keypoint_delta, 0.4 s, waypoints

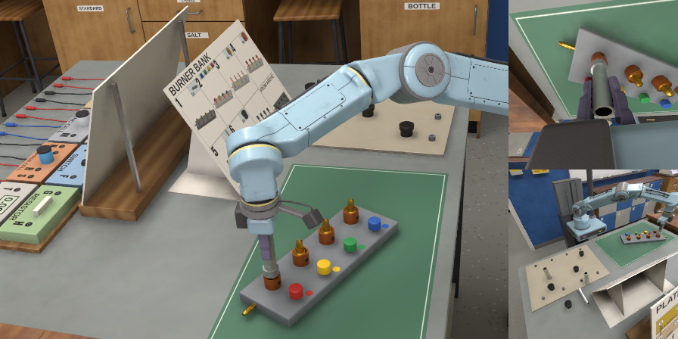R -62 750 960, 0 100 0, 17 0 98, 21. Base. Camera 860, -6 52 85, 99 11 0

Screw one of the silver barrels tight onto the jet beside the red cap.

R498500501493500511507500489 B500500500
